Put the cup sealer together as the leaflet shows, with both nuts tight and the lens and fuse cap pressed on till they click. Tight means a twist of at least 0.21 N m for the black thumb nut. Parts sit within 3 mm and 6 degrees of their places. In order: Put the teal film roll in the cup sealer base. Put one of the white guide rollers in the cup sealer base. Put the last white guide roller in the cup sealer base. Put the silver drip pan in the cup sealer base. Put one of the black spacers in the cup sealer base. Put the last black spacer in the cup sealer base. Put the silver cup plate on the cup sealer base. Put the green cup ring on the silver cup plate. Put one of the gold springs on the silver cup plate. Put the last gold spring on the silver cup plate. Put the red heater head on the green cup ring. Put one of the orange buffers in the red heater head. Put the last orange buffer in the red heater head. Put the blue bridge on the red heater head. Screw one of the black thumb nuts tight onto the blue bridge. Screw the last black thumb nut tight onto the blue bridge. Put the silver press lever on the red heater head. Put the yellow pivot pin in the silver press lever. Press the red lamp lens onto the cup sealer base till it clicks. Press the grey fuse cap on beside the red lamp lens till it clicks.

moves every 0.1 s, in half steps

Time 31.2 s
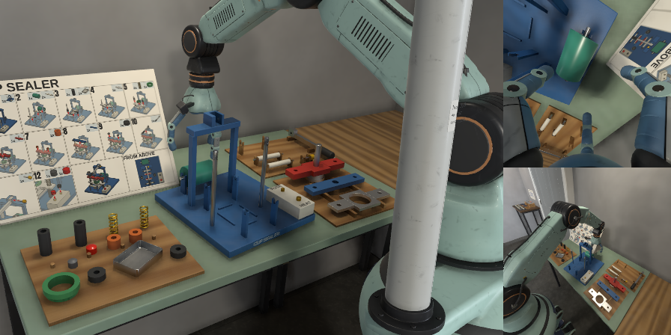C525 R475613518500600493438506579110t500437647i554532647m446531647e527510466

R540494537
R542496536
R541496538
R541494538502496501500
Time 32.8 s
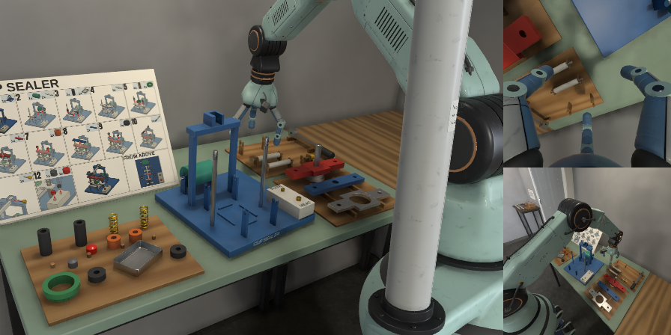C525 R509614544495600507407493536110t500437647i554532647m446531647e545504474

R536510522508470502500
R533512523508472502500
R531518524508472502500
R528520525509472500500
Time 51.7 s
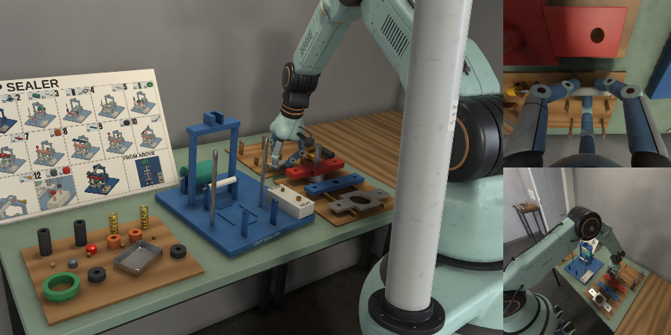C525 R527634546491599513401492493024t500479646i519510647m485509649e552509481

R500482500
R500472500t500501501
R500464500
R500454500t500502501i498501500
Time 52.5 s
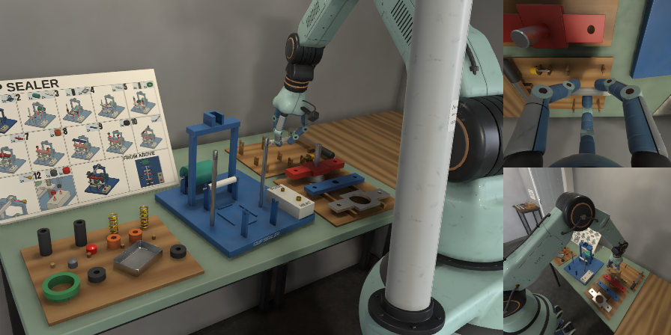C525 R528615544491599513401492493023t500480646i518511647m486509650e555498474

R511456450497496496500
R517472435495496496500
R520482423495496497500
R523490418495496497500
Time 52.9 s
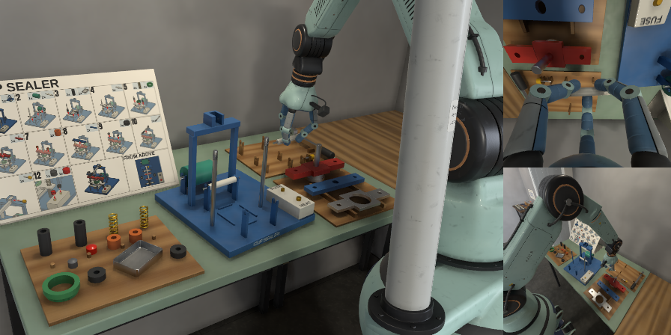C525 R531609531492599511401493491023t500480645i518511647m486509650e557488465

R524496416493496496500
R524498416493496496500
R522496419495494496500
R519494416495494496500
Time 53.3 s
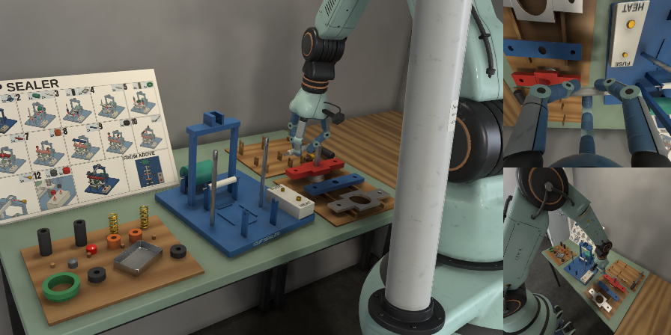C525 R537608511495600507401496487023t500480645i518511647m486509650e559480455

R516496418493496496500
R510500420493496496500
R503502421495496497500
R495502424495496496500
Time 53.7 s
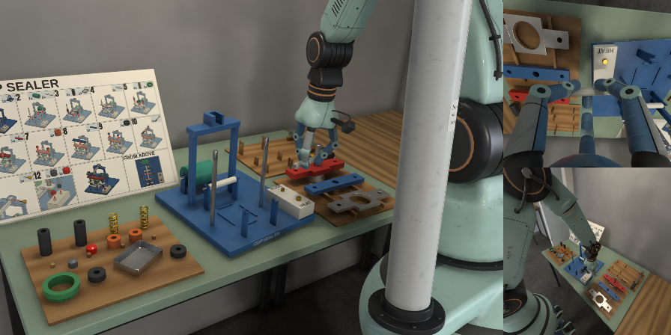C525 R538608493497600503401498484022t500480645i518511647m486509650e561474447

R485504426495496496500
R474504431495496497500
R465504436
R458506441496498498500
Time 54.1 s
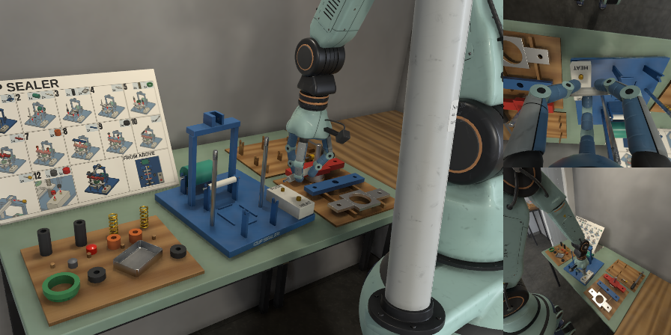C525 R532609478499600501402499482022t500480645i518511647m486509650e559472441

R454506448
R453508455498498499500
R454510462
R454510466
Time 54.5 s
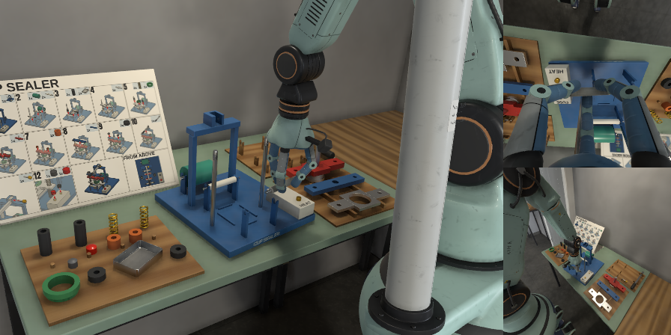C525 R522611469501600501402501481022t500480645i518511647m486509650e554473438

R455508469
R455510469
R460514473
R473518482
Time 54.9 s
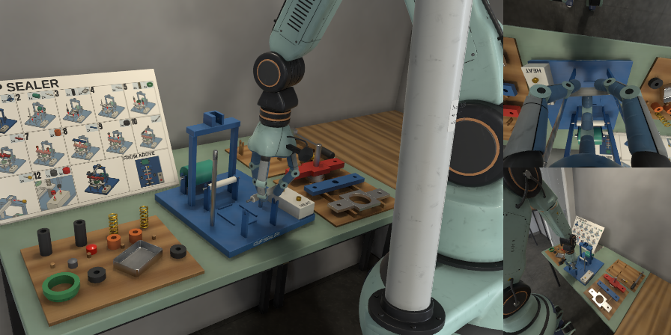C525 R513614463500600501402501481022t500480645i518511647m486509650e548474438

R487522491
R495518497
R497512501
hold
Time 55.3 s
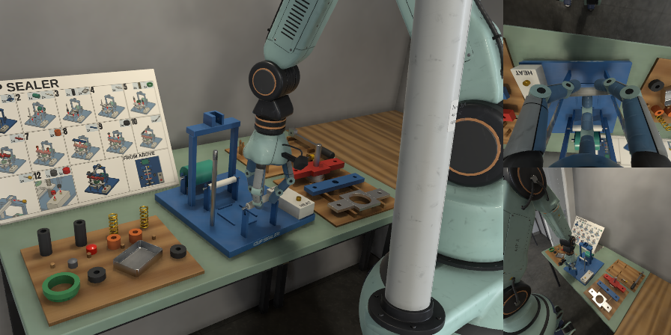C525 R512617462500600500402500481022t500480645i518511647m486509650e545477439

R502502501
hold
R500500500
hold
R500500500499500502500
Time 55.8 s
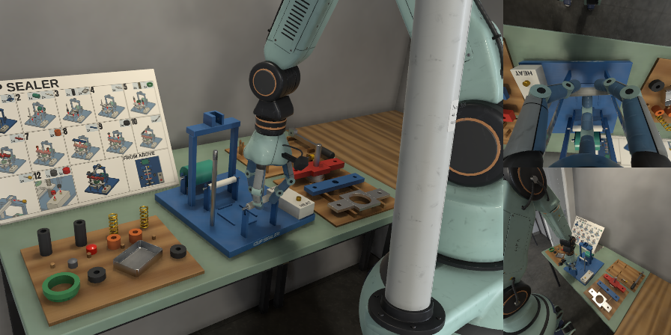C525 R512617462500600500402500481022t500480645i518511647m486509650e544477439

R500500500498500504500
R500498500496498505500
R500498500495498506500
R500500500495498506500
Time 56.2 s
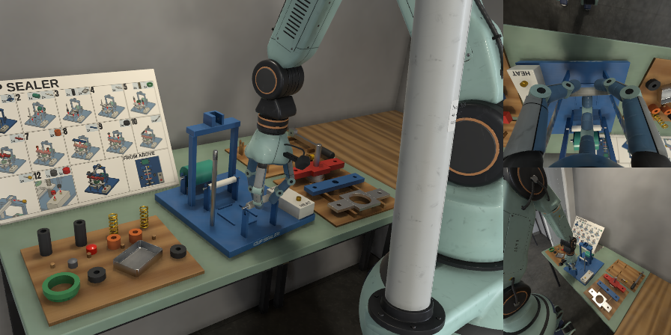C525 R512617462497600498402496480022t500480645i518511647m486509650e546477440

R501500498495498506500
R501502498496500505500
hold
R500506500
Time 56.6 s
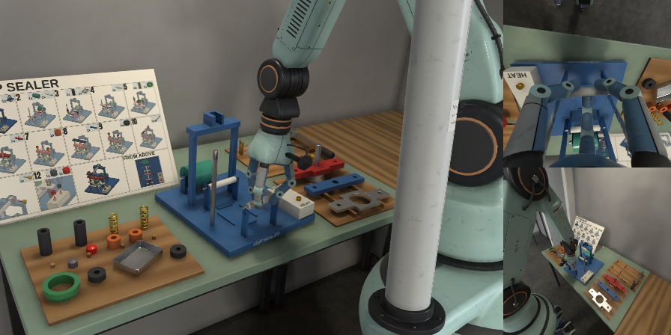C525 R512617462493600495402493480022t500480645i518511647m486509650e546477441

R500508500
R500510500
R500510500
R500510500
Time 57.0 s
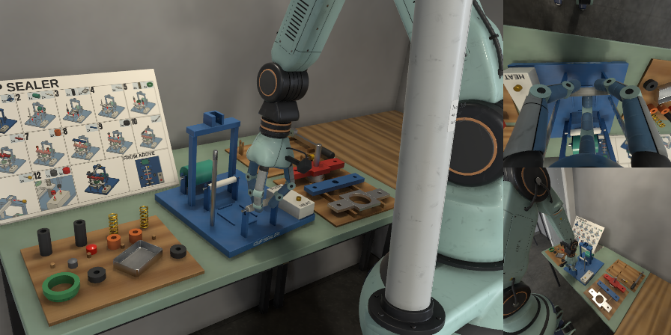C525 R512619462494600495402493480022t500480645i518511647m486509650e545478442

R500510500
R500508500
R499506502
hold
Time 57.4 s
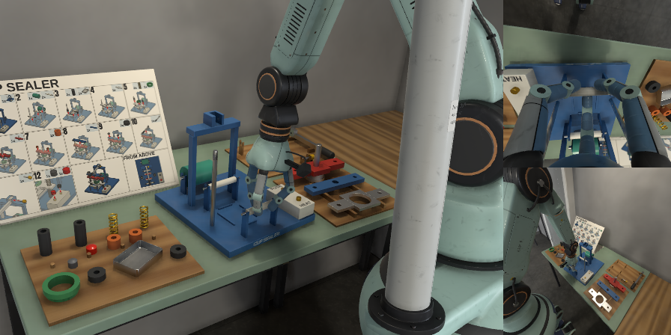C525 R512621462494600495402493480022t500480645i518511647m486509650e544479443

hold
hold
Rt500499501i500499500m502499499
Rt500500501i500499500m501500500
Rt500498500i502501500m498501500
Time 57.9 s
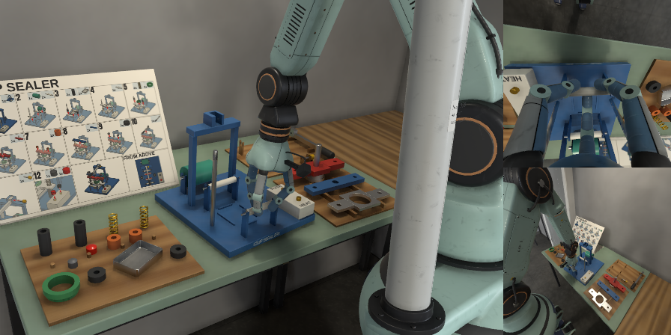C525 R512621462494600495402493480023t500479646i518510647m485509650e544479443

Rt500496500i503503500m496502500
R500496500t500490500i508505500m489506499
R502492501t500486500i508505499m486508497
R503486499t500492500i506503499m490506497
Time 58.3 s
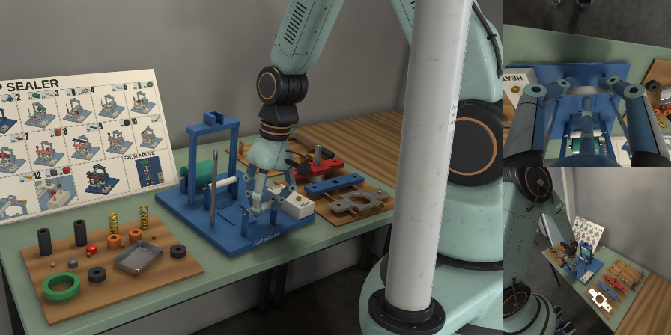C525 R512620462493600495402493480040t500470646i524514647m477513649e544479443

R500482500t500499500m495503498
R498480499
R500480500m501500500
R500480500
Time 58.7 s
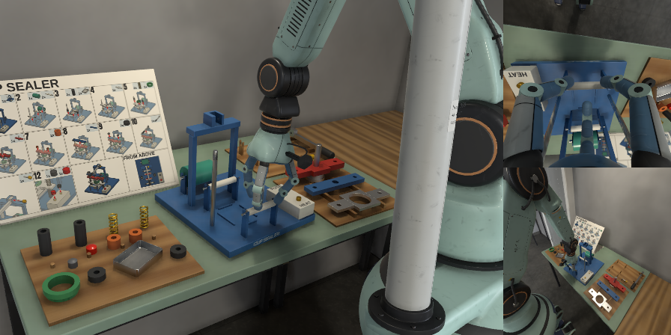C525 R512616462493600495402493480047t500469646i527516646m472516647e547476440

R500482500
R498490499
R498496499
hold
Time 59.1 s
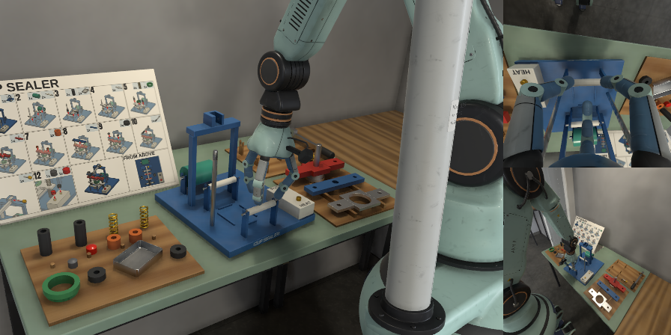C525 R512614462494600495402493480046t500469646i527516646m473516647e548475439

hold
R494492490501506498500t500493500i506503500m494503500
R484484479502514496500t500483500i514508500m486508500
R474478467503522495500
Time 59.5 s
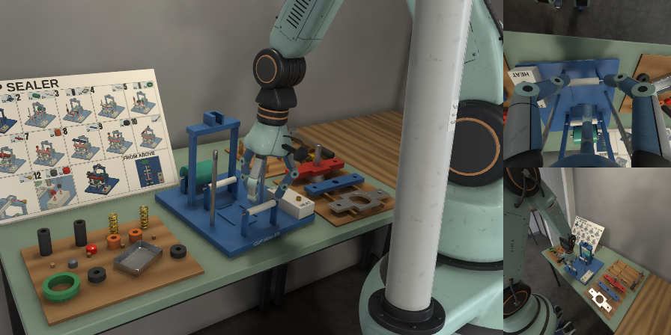C525 R510611459495600496401495487065t500459646i534520647m466520647e549474437

R468474462503528495500t500490500
R466478461503532495500
R467484464500536496500i502501500
R468490469499536497500
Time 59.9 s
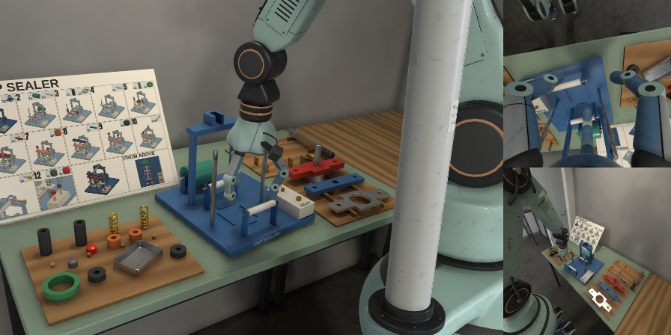C525 R503607451498600499401498512078t500453646i541524646m460524647e548472431

R469494472499536497500m499500500
R472496475499536497500
R476498477498536499500
R475500479498536499500
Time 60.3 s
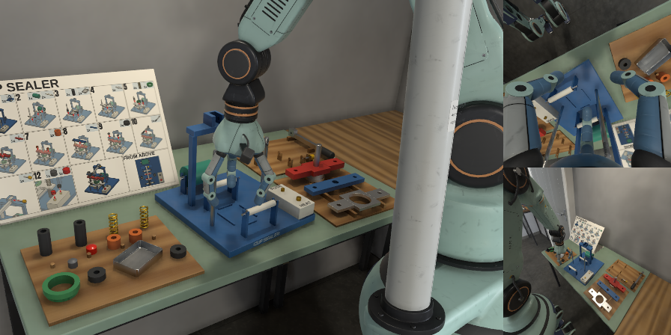C525 R497606445499600498407500538079t500453646i541524646m459524647e545473429

R475502479496536498500
R475504479496536500500
R474506481497536501500
R476504481497536501500
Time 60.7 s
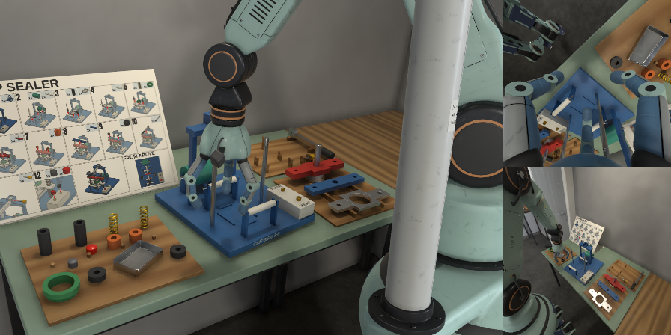C525 R491607441499600497421502561079t500453646i541524646m459524647e541474428

R477502484497536501500
R474504485497536501500
R475506483496534500500
R472508484496534500500
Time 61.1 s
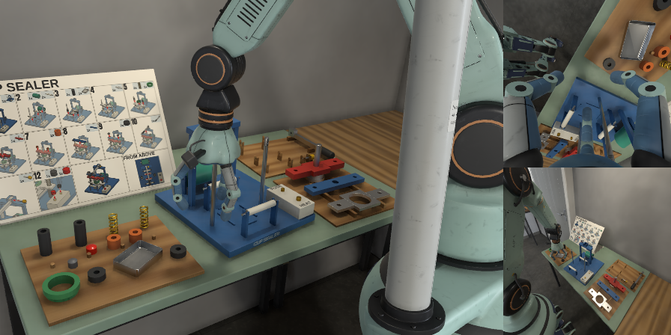C525 R486608437498600494440504580079t500453646i541524646m459524647e538476428

R469508485497536501500
R469510485496536498500
R471510486496536498500
R469512487496536500500
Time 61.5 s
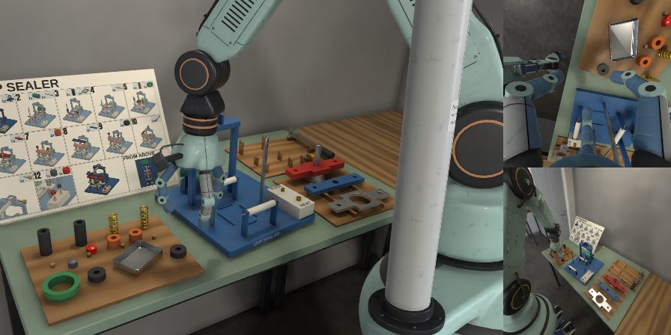C525 R479610434498600493465506593079t500453646i541524646m459524647e533479428

R466516488496534500500
R463518489496534500500
R462518490494536499500
R460520491494536499500
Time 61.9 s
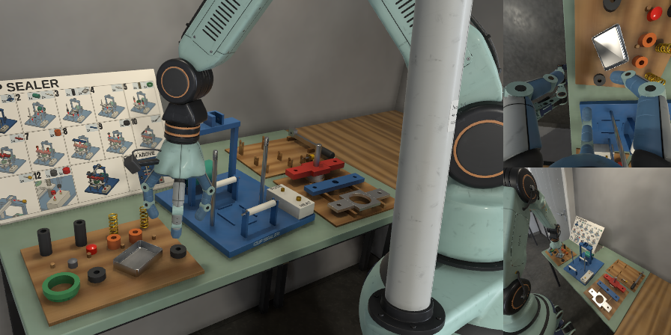C525 R471614431496599489491510599079t500453646i541524646m459524647e527483428

R459522493494534499500
R456524494494536499500
R456524494494536499500
R457524492494534499500
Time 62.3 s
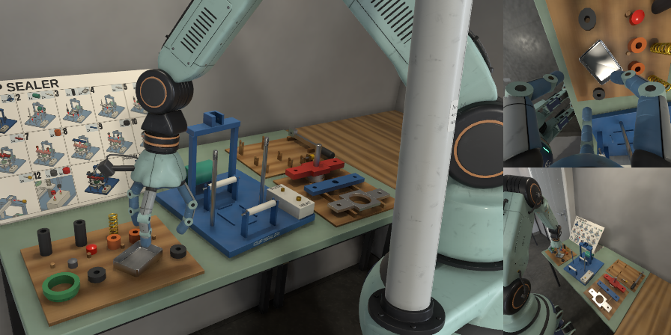C525 R461619430495599486518515597079t500453646i541524646m459524647e520490429

R460524491494534499500
R463524493494532499500
R467520495496528500500
R475514497496520500500
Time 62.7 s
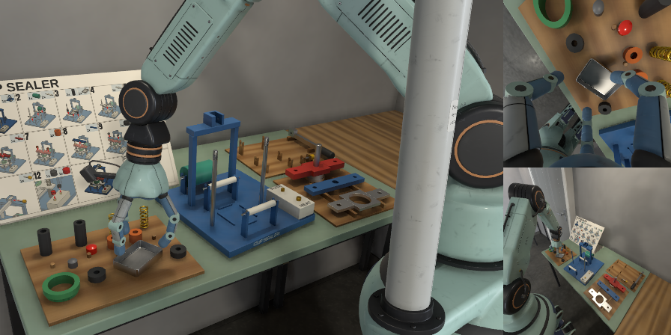C525 R453624428492598484539518590079t500453646i541524646m459524647e514496429

R483510498497514501500
R491506500
R496500500500502500500
hold
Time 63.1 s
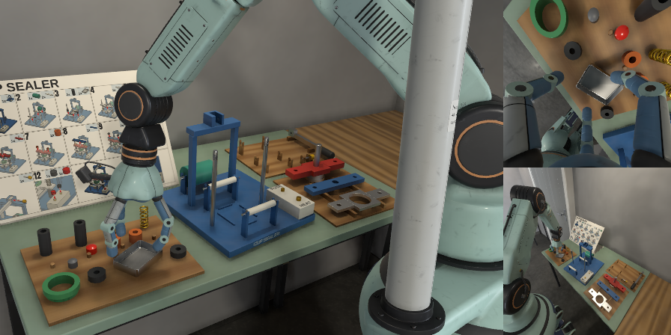C525 R452625428492598483543519588079t500453646i541524646m459524647e513498429

hold
Rt500509500
Rt500508503
Rt500508503
Rt500509502
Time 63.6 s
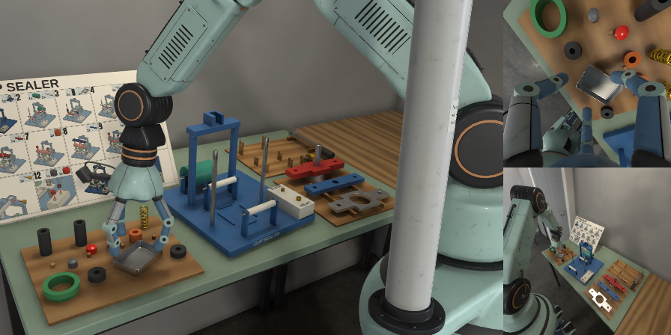C525 R452625428492598483543519588074t500460649i541524646m459524647e513498429

Rt500513500
Rt500514499
Rt500514498
Rt500514498
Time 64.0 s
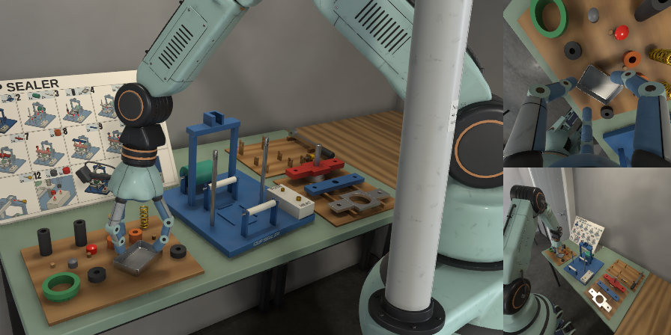C525 R452625428492598483543519588063t500476648i541524646m459524647e513498429

Rt500514497
Rt500514497
Rt500514495
Rt500512496
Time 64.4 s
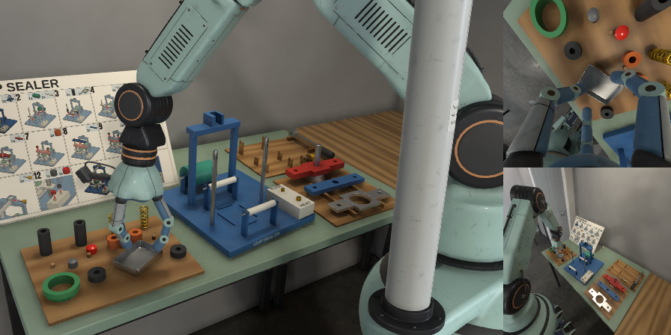C525 R452625428492598483543519588052t500493644i541524646m459524647e513498429

R500502500
R500506500
R502510501
R502516501
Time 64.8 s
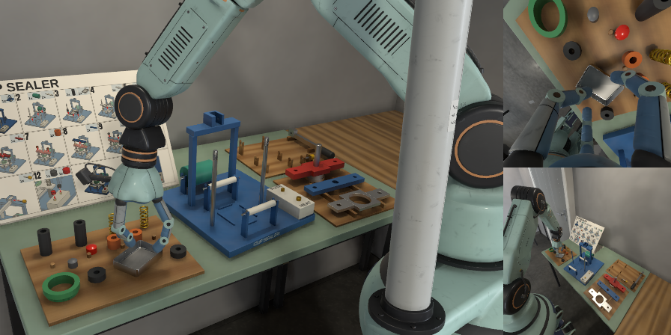C525 R452626428492598483543519588048t500501642i541524646m459524647e512498429

R502520501
R500522500
R498524499
R498522499
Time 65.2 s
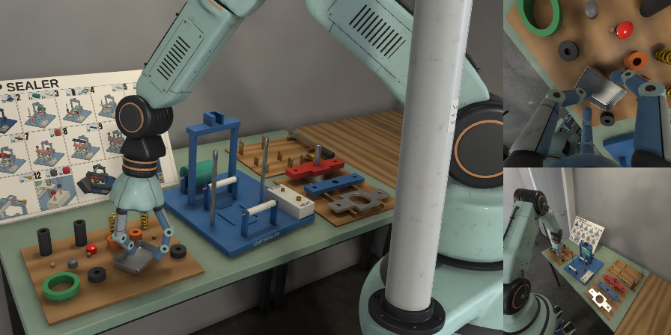C525 R452631428492598483543519588048t500501642i541524646m459524647e510501430

R500518500
R502514501
R502510501
R500506500
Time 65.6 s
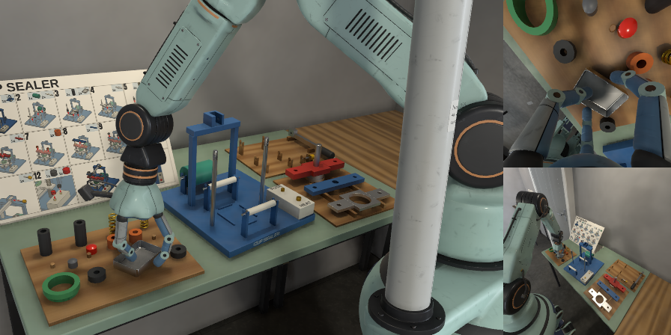C525 R452634428492598483543519588048t500501642i541524646m459524647e509503430

hold
hold
hold
Ri492495501m509495501
Ri495497503m505497503
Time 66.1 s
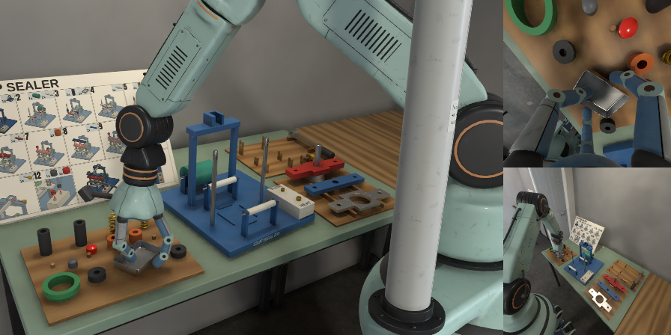C525 R452634428492598483543519588043t500501642i538522647m462522647e509503430

Ri495497503m505497503
Ri495497502m505497502
Ri495497502m506497502
Ri494497502
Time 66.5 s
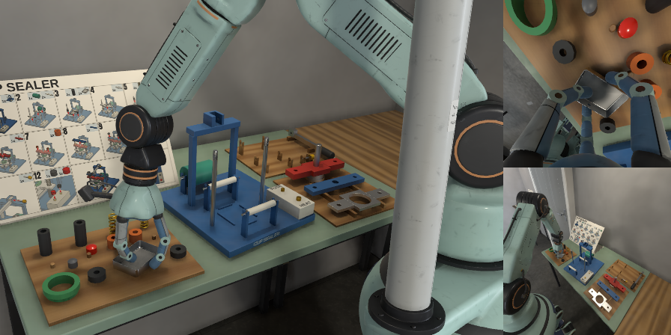C525 R452634428492598483543519588039t500501642i536520650m465519651e509503430

Rt500501498i494498502m506498502
Rt500500499i493499502m507499502
Rt500500499i491498501m509499501
Rt500501498
Ri490498499
